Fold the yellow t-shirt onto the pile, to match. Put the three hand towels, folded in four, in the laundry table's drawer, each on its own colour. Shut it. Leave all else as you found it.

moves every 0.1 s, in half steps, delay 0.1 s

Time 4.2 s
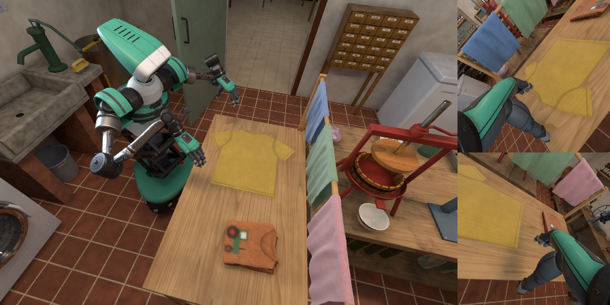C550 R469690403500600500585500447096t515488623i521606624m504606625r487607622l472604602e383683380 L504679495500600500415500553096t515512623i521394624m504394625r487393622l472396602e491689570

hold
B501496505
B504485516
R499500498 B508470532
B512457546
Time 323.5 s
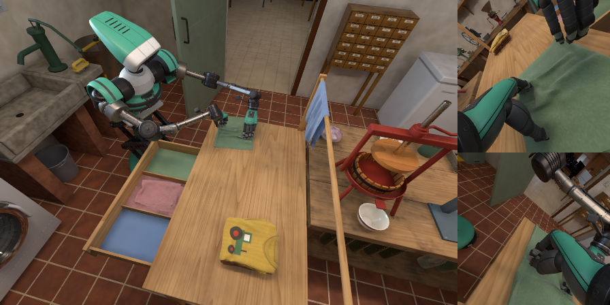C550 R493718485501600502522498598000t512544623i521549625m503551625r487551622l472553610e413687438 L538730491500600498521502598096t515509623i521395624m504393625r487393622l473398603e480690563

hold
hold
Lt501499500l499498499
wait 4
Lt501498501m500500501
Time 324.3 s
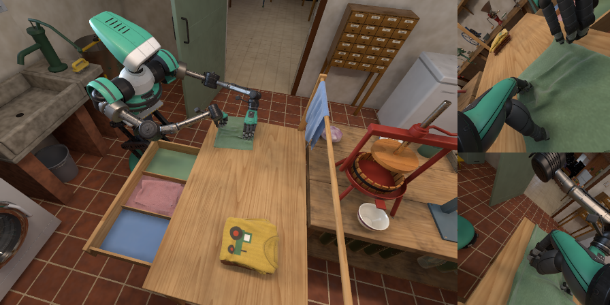C550 R493718485501600502522498598000t512544623i521549625m503551625r487551622l472553610e413687438 L538730490500600498521502598096t515510623i521395624m504393625r487393622l472396602e480689562

hold
hold
hold
hold
Lt500499500
hold
Lm500500499
hold
Lt501499500
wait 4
L498482494509500498500t500490503i500506501m500504500r500503500l500502501
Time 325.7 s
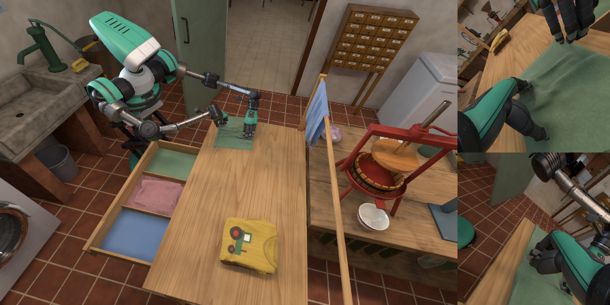C550 R493718485501600502522498598000t512544623i521549625m503551625r487551622l472553610e413687438 L538730491500600498521502598096t515509623i521395624m504393625r487393622l472396602e480689562

L496464485517500496500t500485502i500512501m500510500r500508500l500506503
L495454478522500495500t499484501i500514501m500513501r500511500l500508504
L493462478522500495500i500512500m500513501r500511500
L491478469t500492499i500511500m500513500r500511500l500505502
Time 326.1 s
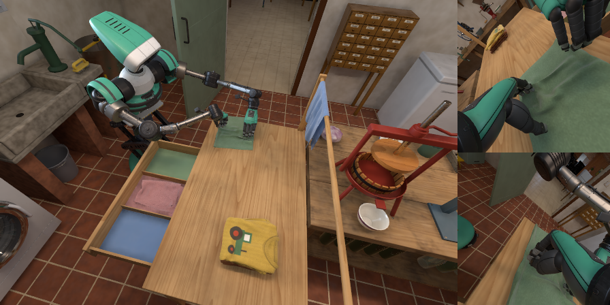C550 R493718485501600502522498598000t512544623i521549625m503551625r487551622l472553610e413687438 L538725488502600508521492597076t515496625i521406626m504402625r487401622l472401605e481685558

L490492459t500497500i500511500m500512500r500511500l501507503
L489500448t500495500i500504500m500510500r500511500l501512502
L485500440i500504500m500505500r500505500
L485502443m500500499r500505500l500508500
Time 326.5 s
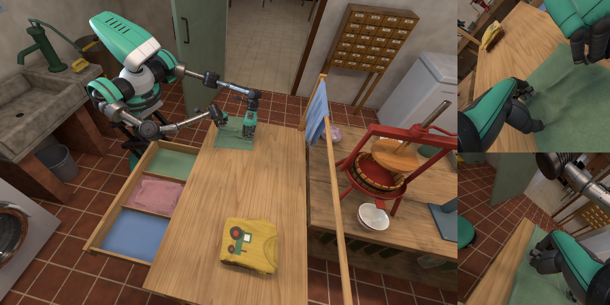C550 R493718486501600502522498598000t512544623i521549625m503551625r487551622l472553610e413687438 L536722481503599513521486597056t515489625i521419626m504418625r487415622l473411609e481682550

L490504452t501491499i500506499m500501499
L494512464t500501500i500501500m500501500
L494520474t500495499i500503499m500504500
L495524484t500503500i500498500m500501500
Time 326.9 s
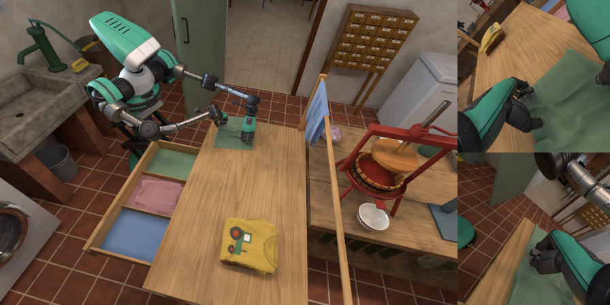C550 R493718485501600502522498598000t512544623i521549625m503551625r487551622l472553610e413687438 L534723471503599513521486597047t515483624i521422625m504419625r487419622l473418609e478680541

L497520490t500502500
L501514502
L503504510
L504500525e510504528
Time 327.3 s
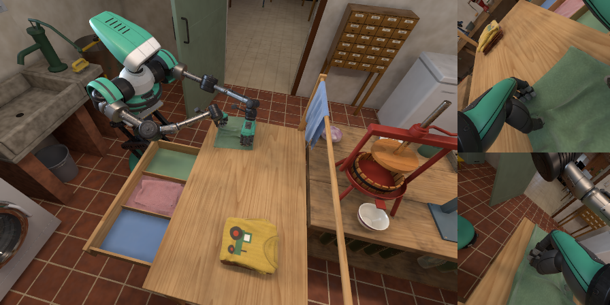C550 R493718485501600502522498598000t512544623i521549625m503551625r487551622l472553610e413687438 L533728468503599513521486597049t515485624i521421625m504421625r487420622l473418609e478681538

L506498533e513506538
L510498541
L511500545
L512498550
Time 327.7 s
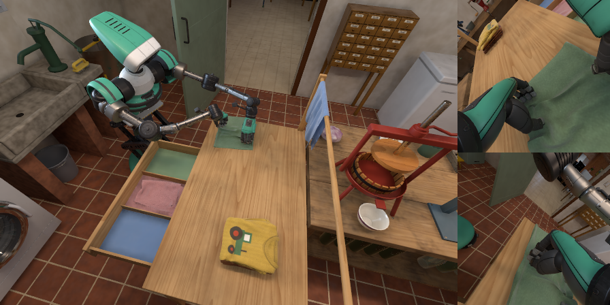C550 R493718486501600502522498598000t512544623i521549625m503551625r487551622l472553610e413687438 L535728474503599513521486597050t515486624i521421625m504421625r487420622l473418609e480682545

L508500552
L510498551
L510500548
L511500545
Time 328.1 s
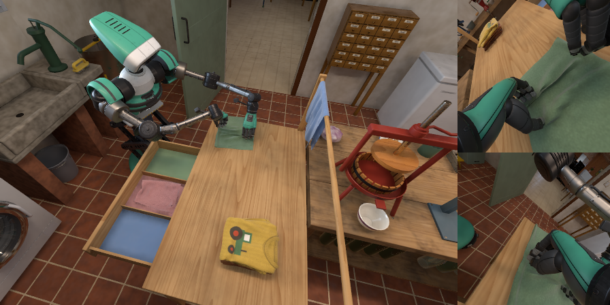C550 R493718485501600502522498598000t512544623i521549625m503551625r487551622l472553610e413687438 L537728485503599513521486597050t515486624i521421625m504421625r487420622l473418609e481684554

L508500545
L506500546
L507500548
L510498548
